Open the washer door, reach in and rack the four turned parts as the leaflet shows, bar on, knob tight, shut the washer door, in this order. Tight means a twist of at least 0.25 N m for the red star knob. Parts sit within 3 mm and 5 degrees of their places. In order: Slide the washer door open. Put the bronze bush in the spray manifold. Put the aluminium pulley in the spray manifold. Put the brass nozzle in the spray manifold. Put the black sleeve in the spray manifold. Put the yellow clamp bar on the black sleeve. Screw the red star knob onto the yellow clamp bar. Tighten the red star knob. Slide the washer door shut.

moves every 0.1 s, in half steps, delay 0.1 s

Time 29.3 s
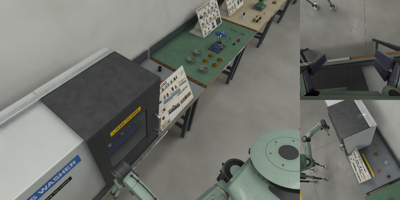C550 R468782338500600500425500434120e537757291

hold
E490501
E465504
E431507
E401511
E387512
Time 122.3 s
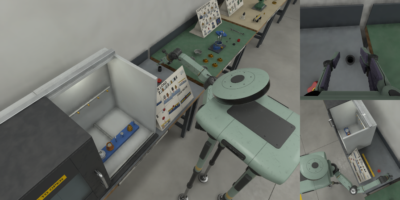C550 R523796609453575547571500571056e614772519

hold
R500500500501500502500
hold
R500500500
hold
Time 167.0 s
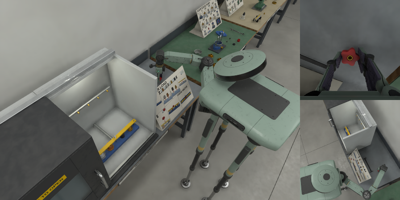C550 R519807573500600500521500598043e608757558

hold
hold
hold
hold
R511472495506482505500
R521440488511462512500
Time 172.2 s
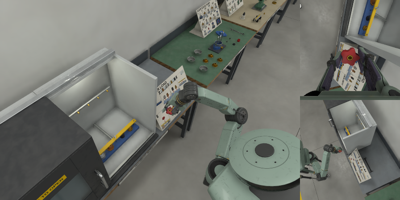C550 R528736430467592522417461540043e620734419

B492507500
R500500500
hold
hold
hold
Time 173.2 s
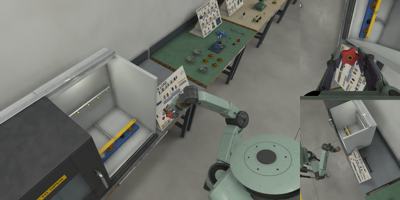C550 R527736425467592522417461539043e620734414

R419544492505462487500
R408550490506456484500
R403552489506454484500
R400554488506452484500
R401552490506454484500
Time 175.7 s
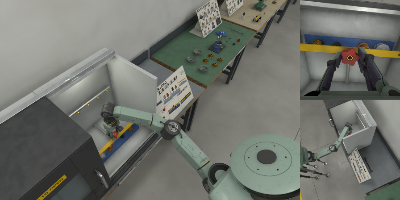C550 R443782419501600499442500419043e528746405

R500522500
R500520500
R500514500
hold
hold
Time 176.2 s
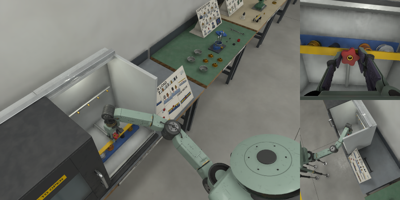C550 R443787419501600499442500419043e529749406

R497502499501548502500
R496500501501596502500
R496500501501616502500
R496500501503620501500
R496500501503620501500
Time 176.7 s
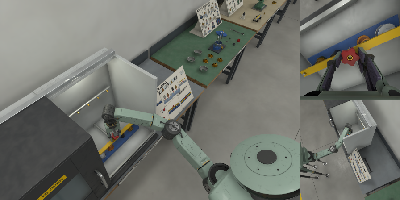C550 R443787419500600499405500470043e529749407

R496500501503620501500
R496500501503622501500
R496500501500622500500
R496500501500620500500
R496500501500622500500
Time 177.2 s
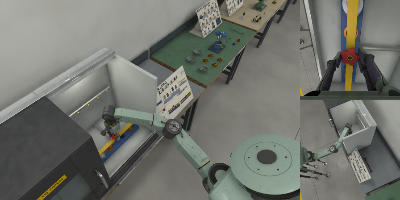C550 R443787419500600500427500569043e530747407

R496500501500622500500
R494500502500622500500
R494500502500620500500
R494500502500624500500
R494500502501622502500e497502499
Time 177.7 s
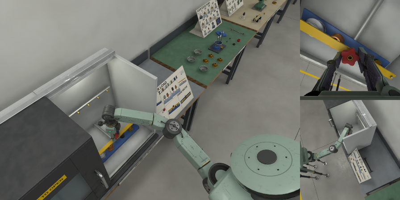C550 R443787419500600500526500597043e530746406

R495500503501620502500
R495500503501620502500
R495500503501622502500
R495500503500624500500
R497500502500620500500
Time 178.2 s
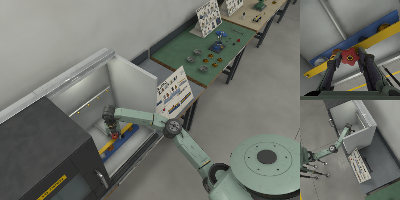C550 R443787419500600499597500523043e530746407

R497500502502620499500
R497500502502624499500
R497500502500622500500
R497500502500616500500
R497500502500596500500
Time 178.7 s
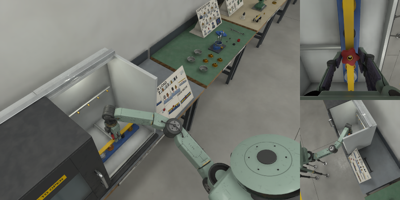C550 R443787419500600500567500426043e531744406

R497500502500572500500
R497500502500542500500
hold
hold
hold
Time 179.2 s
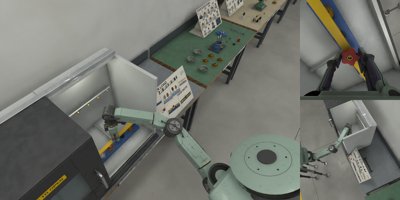C550 R443787419500600500529500404043e531743406

R497500502500500500514
hold
hold
hold
hold
hold
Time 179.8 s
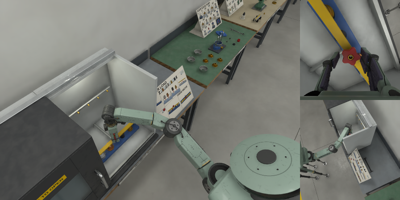C550 R443787420500600500529500404057e530743406

R499500498500474500500
R499500498500428500500
R497498499500392500500
R498500501500378500500
R500500500500378500500
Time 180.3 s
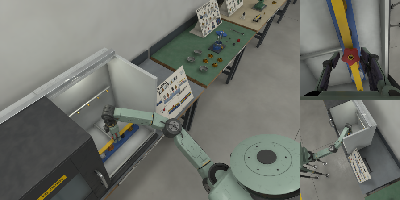C550 R442787420500600500567500426057e530744406

R502500499500378500500
R500498500500376500500
R500500500501380502500
R500500500501378502500
R500500500500380500500
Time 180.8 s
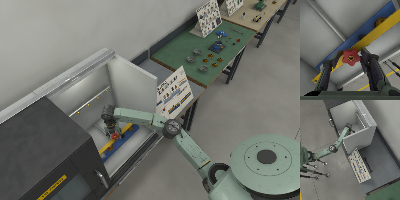C550 R442787419500600500597500526057e530745406

R500500500500378500500
R500502500500380500500
R500500500500378500500
R500500500500376500500
R500500500500376500500
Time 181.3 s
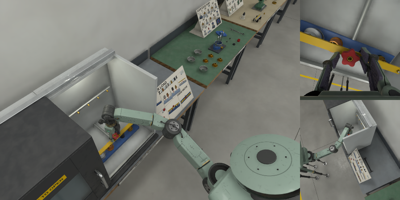C550 R442787420500600500523500597057e530747406

R500500500500376500500
R500500500500378500500
R499500498500378500500
R500500500500380500500
R500500500500378500500
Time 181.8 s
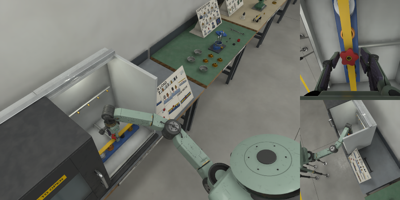C550 R442787419500600500424500565057e529748406

R500500500500378500500
R500500500500376500500
R500500500500392500500
R500500500500416500500
R500500500500444500460
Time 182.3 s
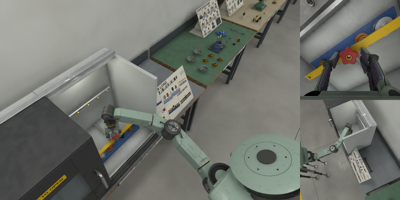C550 R442787419500600500406500465057e529748406

R500500500500476500460
R500500500500494500460
R500500500501500502460
R499500498501500502460
R499500498500500500490
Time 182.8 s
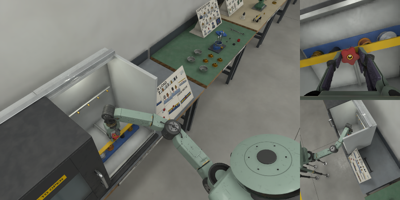C550 R443787420500600500418500442044e529748407

R498500497500528500490
R498500497500574500490
R496500498500608500500
R496500498500620500500
R496500498500626500500
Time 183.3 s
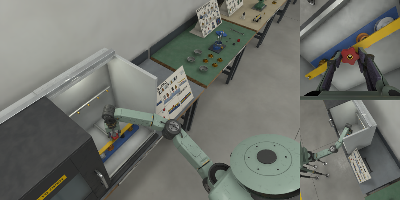C550 R443787420500600500402500481043e529748407

R496500498500624500500
R495500496500622500500
R493500497500624500500
R493500497501624502500
R492500498501624502500e496502498
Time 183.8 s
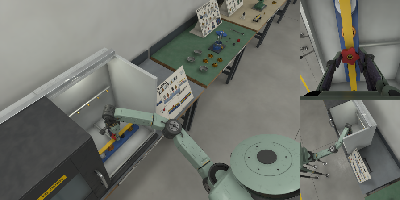C550 R444787420501600500439500579043e530747407

R492500498501624502500
R490500500501626502500
R490500500501626502500
R491500501501626502500
R489500502502626503500
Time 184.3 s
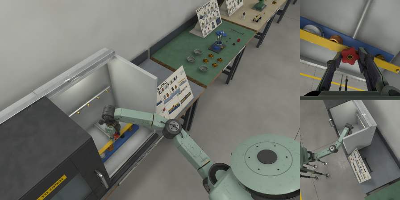C550 R444787419501600499542500591043e530747406

R491500504502626503500
R491500504503622501500
R492500503503624501500
R493500505503624501500
R493500505503626501500
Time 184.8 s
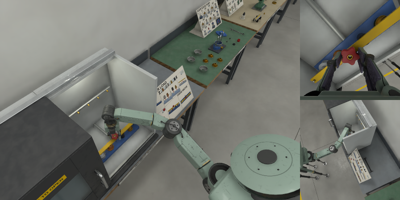C550 R443787419501600499600500505043e530745406

R493500505503626501500
R495500503503626501500
R496500505503614501500
R498500504500588500500
R498500504500558500500
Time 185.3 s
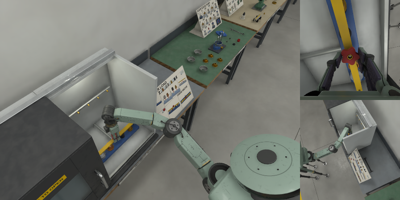C550 R443787419500600500552500415043e530743406

R497500502501528502500
hold
hold
hold
R498500501500500500514
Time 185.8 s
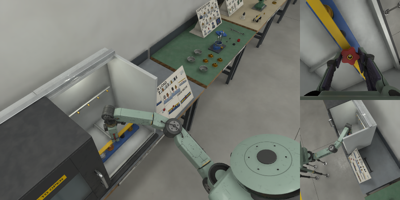C550 R443787419500600500529500404043e530743406

hold
hold
hold
hold
hold
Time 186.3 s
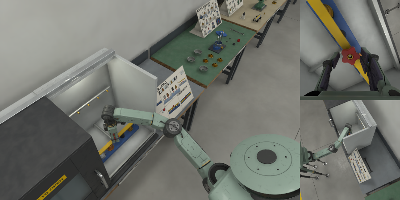C550 R442787419500600500529500404057e530743405

R499500503500476500500
R499500503500428500500
R501502502500392500500
R500502500501380502500
R500500500501380502500
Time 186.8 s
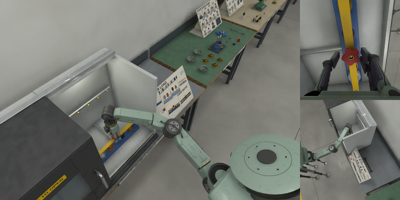C550 R442787420500600500574500433057e530744406

R500500500500380500500
R500500500500378500500
R500500500500378500500
R500500500500376500500
R500500500500380500500
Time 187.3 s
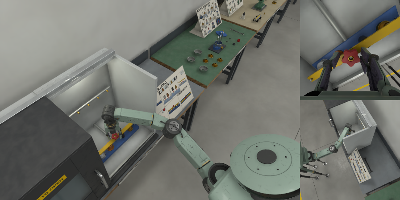C550 R443787420500600500594500535057e530745406

R500500500500378500500
R500500500500376500500
R500500500500380500500
R500500500500380500500
R500500500500380500500
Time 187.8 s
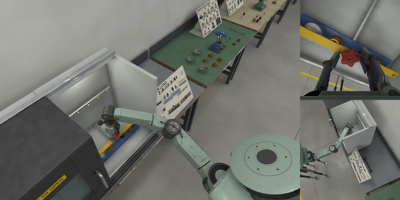C550 R442787420500600500513500599057e529747406

R500500500500376500500
R499500498500378500500
R500500500500380500500
R500500500500378500500
R500500500500378500500
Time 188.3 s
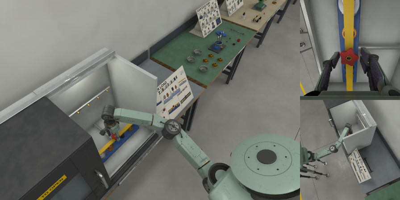C550 R443787420500600500417500556057e529747406

R500500500500378500500
R500500500500378500500
R500500500500390500500
R500500500500414500500
R500500500500446500460
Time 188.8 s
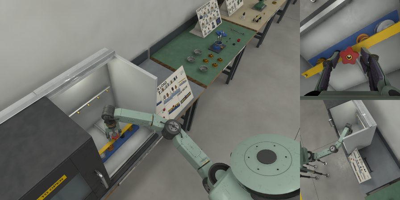C550 R442787420500600500409500458057e529748407

R500500500500476500460
R500500500500494500460
R500500500500500500460
R499500498500500500460
R499500498500500500490
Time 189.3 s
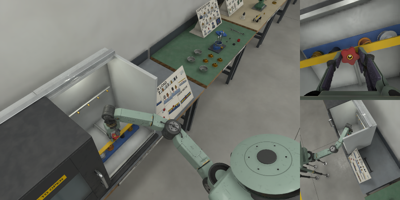C550 R443787420500600500418500443044e529748407

R499500498500526500490
R499500498500572500490
R499500498500608500500
R499500498500622500500
R496500498500624500500
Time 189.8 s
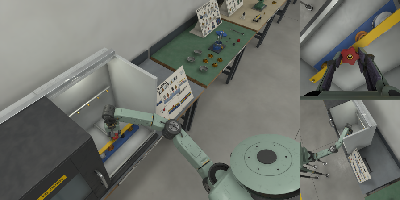C550 R443787420500600500400500493043e529748407

R496500498500626500500e496504498
R494500499500622500500
R494500499500626500500
R493500500500622500500
R493500500501624502500
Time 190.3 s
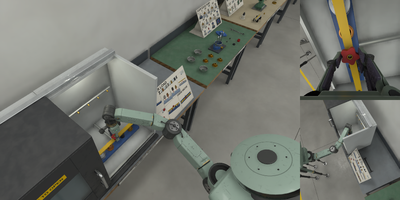C550 R444787420501600500449500586043e530748407

R491500501501624502500
R491500501501624502500
R489500502501626502500
R491500504502626503500
R491500504502624503500
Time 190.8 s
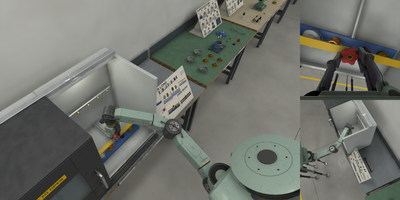C550 R444787419501600499552500585043e530747407

R492500506503624501500
R492500506503628501500
R493500507503626501500
R493500507503626501500
R495500506503622501500
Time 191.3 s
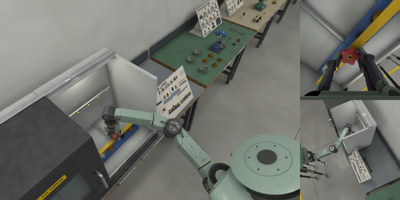C550 R443787419500600499600500493043e530746407

R496500508502624499500
R497500507502624499500
R497500507502614499500
R499500506502590499500
R499500506502558499500
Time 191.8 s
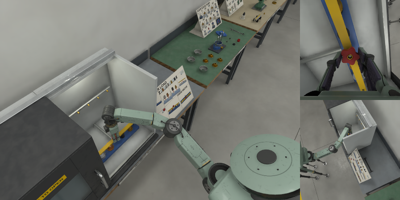C550 R443787419500600499545500411043e530744406

hold
hold
hold
R499500506500502500515
hold
hold
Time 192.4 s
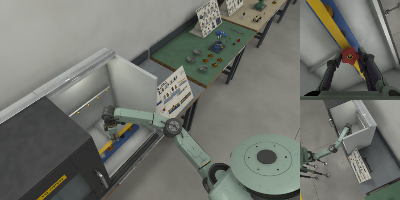C550 R443787419500600499529500404044e530743406

R500500500
hold
hold
R501500502500476500500
R501500502500428500500
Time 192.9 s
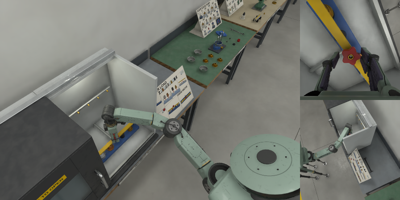C550 R442787420500600500529500404058e530743406

R501502502500392500500
R500502500501380502500
R500500500501376502500
R500498500500380500500
R500500500500378500500
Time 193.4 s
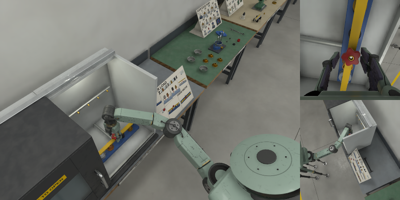C550 R443788420499600500592500460058e530745406

R499500498500378500500
R500500500500380500500
R500500500500380500500
R500500500500378500500
R500500500500378500500
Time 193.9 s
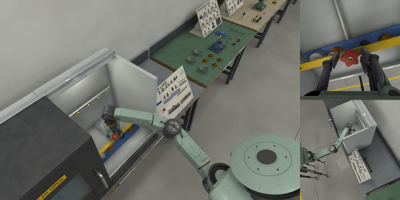C550 R443787420500600500578500563058e530746406

R500500500500376500500
R500500500500378500500
R500500500501378502500
R500500500501378502500
R500500500500378500500
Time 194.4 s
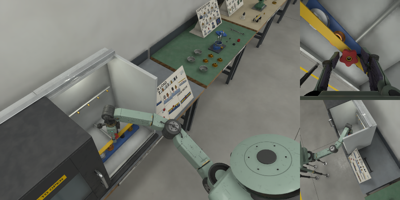C550 R443787420500600500480500598058e530747407

R500500500500376500500
R500500500500380500500
R501500502500380500500
R500500500500378500500
R500500500500376500500
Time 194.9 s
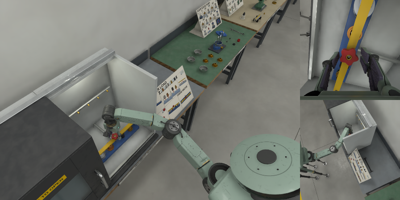C550 R443787420500600500404500528058e530748407

R500500500502390499500
R500500500502414499500
R500500500500446500460
R500500500500476500460
R500500500500494500460
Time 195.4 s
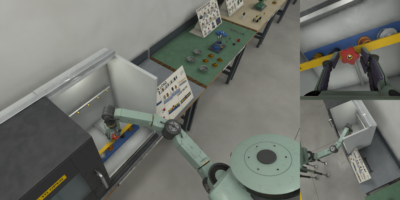C550 R443787420500600500416500446057e529749407

R500500500500500500460
R500500500500500500460
R500500500500500500490
R500500500500526500490
R499500498500574500490
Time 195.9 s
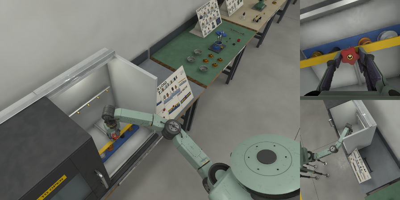C550 R443787420500600500418500443043e529749407

R499500498500608500500
R497500499500620500500
R497500499500622500500
R496500498500622500500
R494500499500622500500e495502496
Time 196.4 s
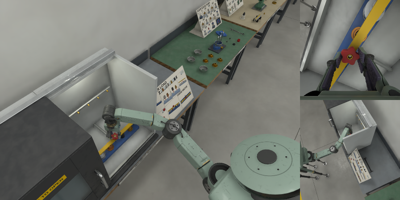C550 R443787420500600500404500528043e530748407

R494500499500624500500
R493500500500622500500
R491500501501622502500
R491500501501624502500
R489500502501624502500
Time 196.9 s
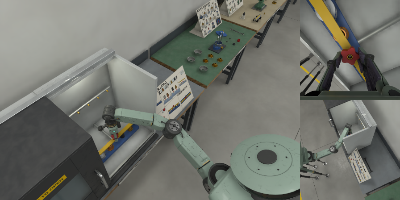C550 R444787419501600500479500598043e530748407

R491500504501624502500
R489500505501624502500
R490500507502624503500
R491500508504624502500
R491500508503624501500
